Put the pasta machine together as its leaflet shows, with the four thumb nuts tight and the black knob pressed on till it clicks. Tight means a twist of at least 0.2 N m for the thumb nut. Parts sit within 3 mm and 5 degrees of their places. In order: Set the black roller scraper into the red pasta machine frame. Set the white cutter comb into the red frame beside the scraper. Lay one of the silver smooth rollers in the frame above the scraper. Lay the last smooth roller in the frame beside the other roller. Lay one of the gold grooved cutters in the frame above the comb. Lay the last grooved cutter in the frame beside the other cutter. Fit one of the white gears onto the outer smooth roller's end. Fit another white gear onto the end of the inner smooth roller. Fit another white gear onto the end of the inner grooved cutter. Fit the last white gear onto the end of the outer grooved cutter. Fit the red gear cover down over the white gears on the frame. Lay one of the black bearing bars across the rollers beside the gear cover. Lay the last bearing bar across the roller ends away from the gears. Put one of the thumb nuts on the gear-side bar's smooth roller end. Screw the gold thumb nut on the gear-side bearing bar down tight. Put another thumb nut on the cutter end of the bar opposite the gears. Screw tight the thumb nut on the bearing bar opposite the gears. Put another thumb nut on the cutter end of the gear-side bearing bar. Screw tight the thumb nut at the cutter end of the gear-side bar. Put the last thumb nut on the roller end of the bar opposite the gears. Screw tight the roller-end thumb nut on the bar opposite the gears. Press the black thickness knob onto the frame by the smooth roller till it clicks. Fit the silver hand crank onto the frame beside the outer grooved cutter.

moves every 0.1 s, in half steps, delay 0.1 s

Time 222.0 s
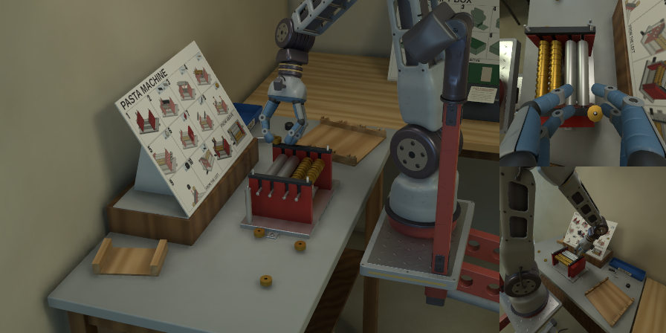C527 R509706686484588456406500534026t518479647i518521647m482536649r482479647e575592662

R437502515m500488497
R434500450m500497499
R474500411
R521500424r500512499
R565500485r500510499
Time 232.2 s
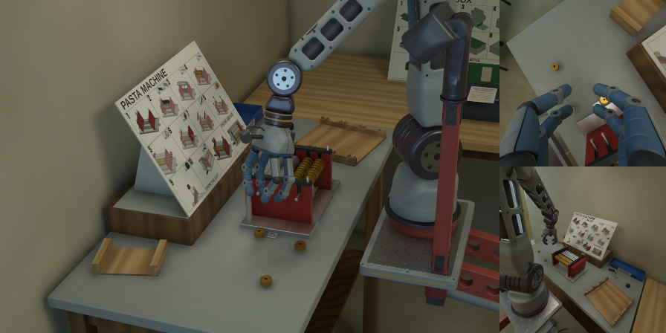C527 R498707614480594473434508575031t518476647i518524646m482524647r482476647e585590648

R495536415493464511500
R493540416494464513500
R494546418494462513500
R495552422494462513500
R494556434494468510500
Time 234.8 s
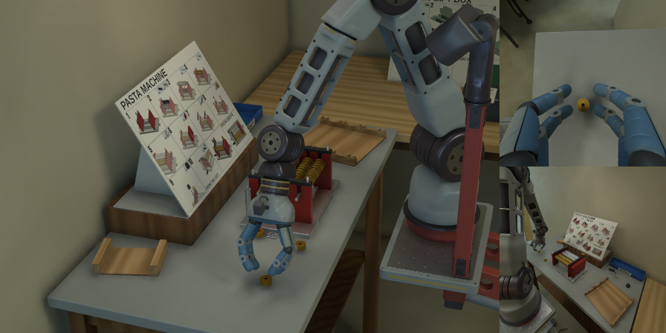C527 R497729582484588456406500535031t518476647i518524646m482524647r482476647e561599630

hold
hold
hold
R502510499
R501522497500498500500
R501532495
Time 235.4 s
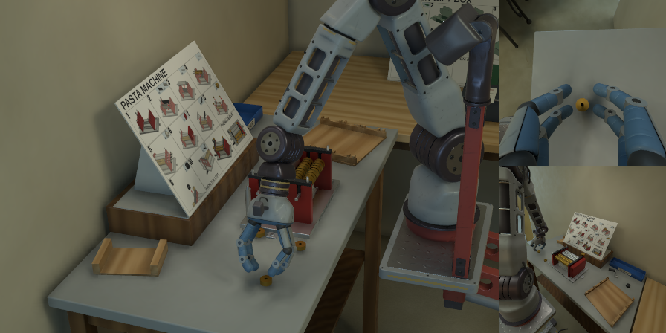C527 R497731582484588456406500535031t518476647i518524646m482524647r482476647e560599630

R500534496
R501526497
R499516498
R501508497
hold
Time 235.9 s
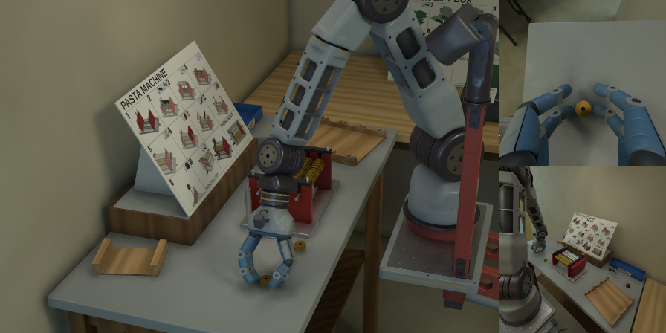C527 R497737581484588456406500535031t518476647i518524646m482524646r482476646e555602628

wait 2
R499502498t500503500i500497500m500497500r500503500
R499498498t500505500i500496500m500495500r500504500
Rt500505500i500496500
R499500498t500505500i500496500m500495500r500504500
Rt500505500i500496500m500495500r500504500
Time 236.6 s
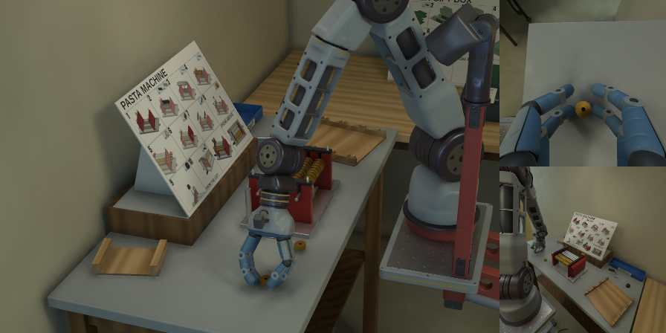C527 R497736581484588456406500535022t518481647i518520646m482520647r482480646e555602628

Rt500505500i500496500m500499500r500504500
Rt500505500i500496500m500501500r500499500
Rt500505500i500496500
Rt500505500i500496500
Rt500505500i500496500
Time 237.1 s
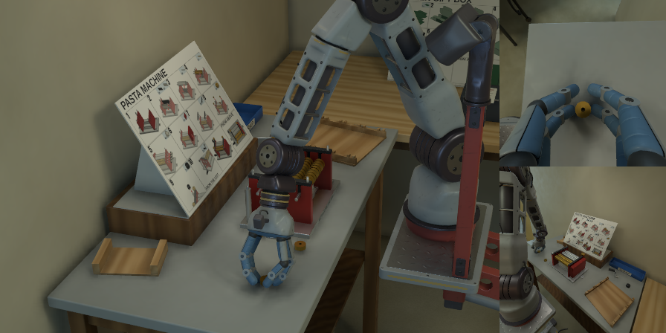C527 R497736581484588456406500534010t518489647i518515646m482520647r482480646e555602628

Rt500505500i500496500
Rt500504500i500496500
Ri500496500
Ri500495500
Ri500495500
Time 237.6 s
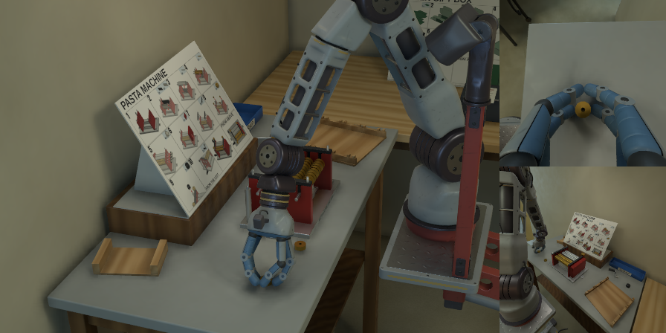C527 R497736581484588456406500534000t518495647i518510647m482520647r482480646e555602628

Rt500503499i500497499m500496499r500503500
Rt500508496i500491495m500490496r500509497
Rt500512494i500484491m500483494r500516494
Rt500514492i500481489m500480492r500520492
Rt500514493i500481490
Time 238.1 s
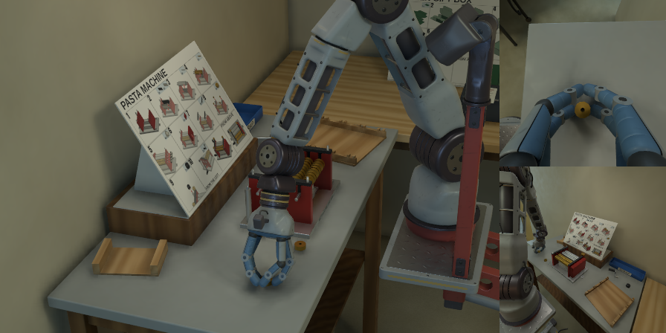C527 R497737581484588456406500534000t518496646i518507646m482517646r482482646e555602628

Rr500519493
hold
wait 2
R501480502
R505458509
R513442527
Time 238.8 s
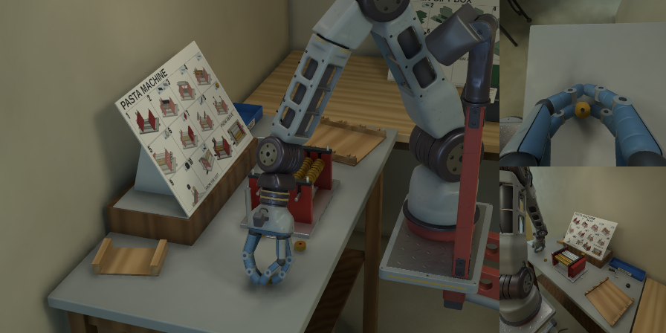C527 R497732582484588456406500534000t518497646i518507646m482517646r482482646e558600629

R521438548
R530438568
R536440579
R540442586
R540444586
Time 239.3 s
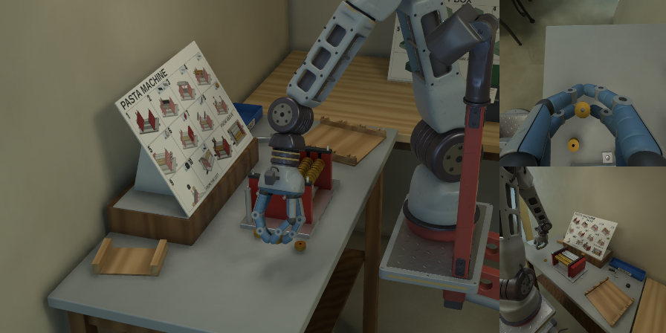C527 R504718597484588456406500535000t518497646i518507646m482517646r482482646e574594638

R540444586
R540444586
R540442586
R539446584
R535458577
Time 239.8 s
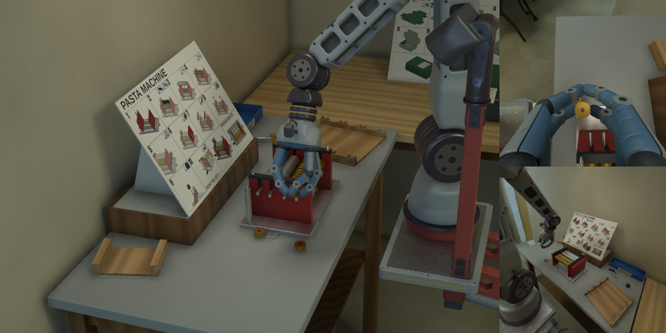C527 R514703619484588456406500535000t518497646i518507646m482517646r482482646e597590645

R530478564
R517502538
R507520517
R500520504
hold
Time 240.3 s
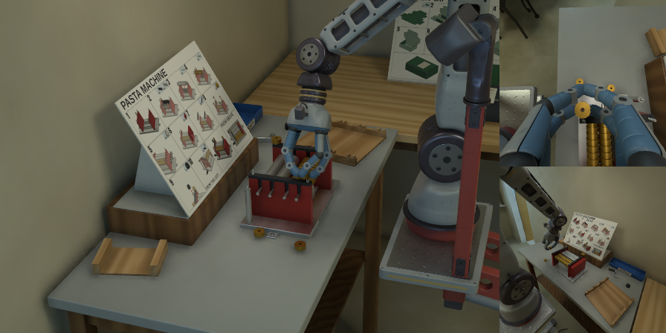C527 R520701630484588456406500534000t518497646i518507646m482517646r482482646e605590644

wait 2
R501500502
R502500508497500502500
R502500512
R502500512497500502500
R504500511497500502500
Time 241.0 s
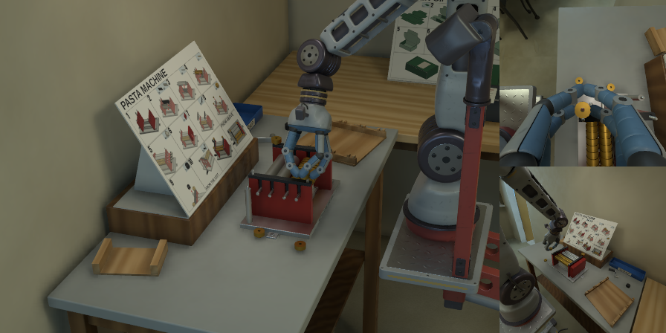C527 R520702631483587454406500534000t518497646i518507646m482517646r482482646e604590644

R504500511495500503500
R504500511
R502502512
R504502511
R504502511
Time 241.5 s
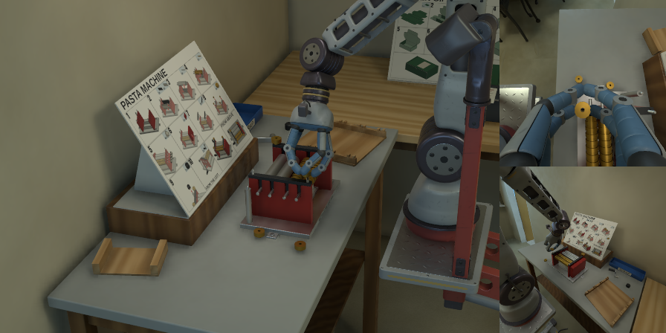C527 R521702635482586452406499534000t518497646i518507646m482517646r482482646e604590644

R502504508
R500506504
R501508502
R501510502
R500512500
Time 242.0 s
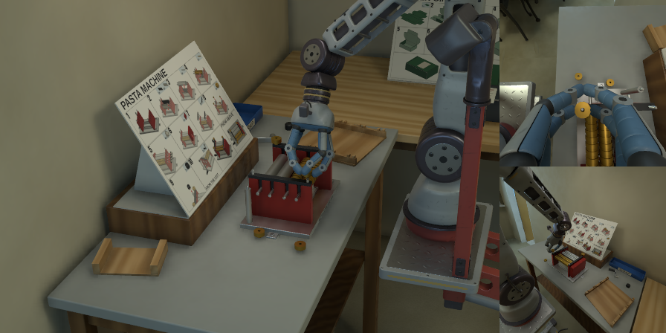C527 R521704636482586452406499534000t518497646i518507646m482517646r482482646e603590644

R500512500499500498500
R500512500
R500512500
R500498500m500482493
hold
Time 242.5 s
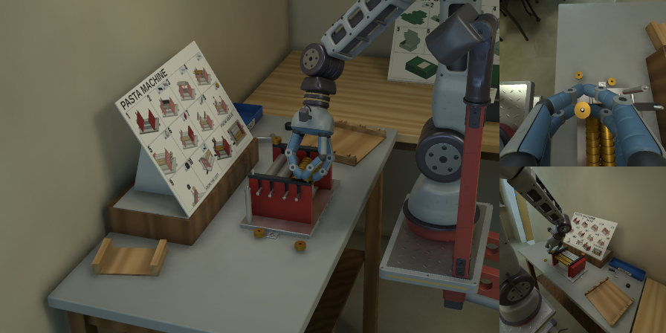C527 R521706636482586452406500534000t518497646i518507646m482516645r482482646e601590645

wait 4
Rt500513494
Rt500506496i500489494m500487495r500514495
Rt500492499i500503499m500497499r500505499
Rt500483500i500513500m500504500r500498500
Rt500484501i500514501m500505501r500497500
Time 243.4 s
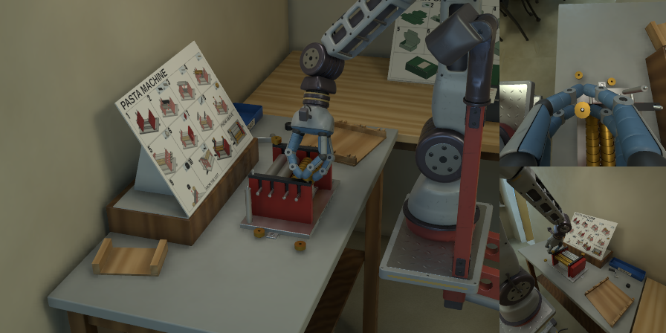C527 R521705636482586452406500534000t518492645i518508645m482517646r482481646e601590645

Rm500504501
hold
hold
R498500497m500499500
R491500475506500499500
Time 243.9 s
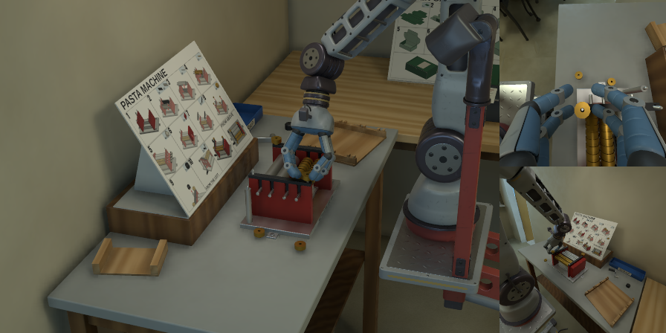C527 R521705636482586452406500534026t518479647i518521646m482522647r482478646e601590645

R491500459510500497500
R523498475508500498500
R552500514
R535500561
R495502584
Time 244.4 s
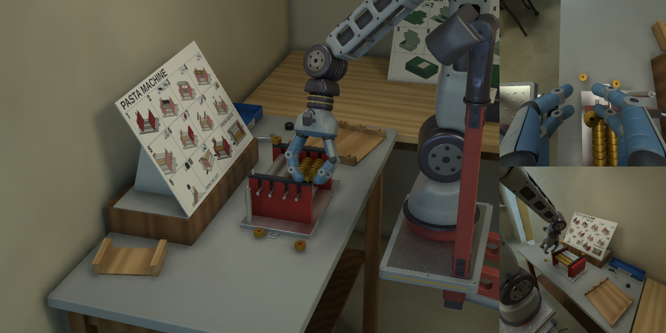C527 R526705634483588456406499534026t518479647i518521646m482535650r482478646e607591643

R451500539m500484496
R428500475m500495498
R456502424m500499500
R499498410m500502501r500509500
R548500459r500516498
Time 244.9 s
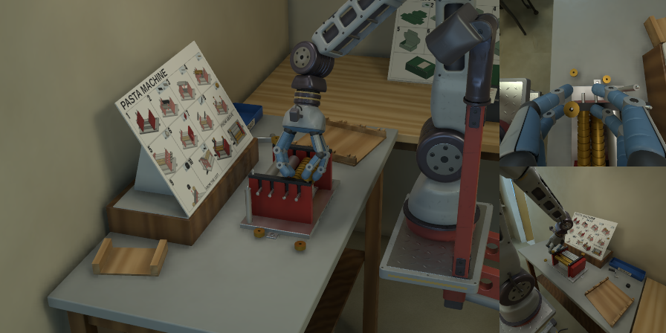C527 R517706632484589456406500534026t518479647i518521646m482520646r482471647e600590645

R572500525r500505499
R544500576r500501500
R498502589m500493498
R453502543m500484496
R429500476m500495499
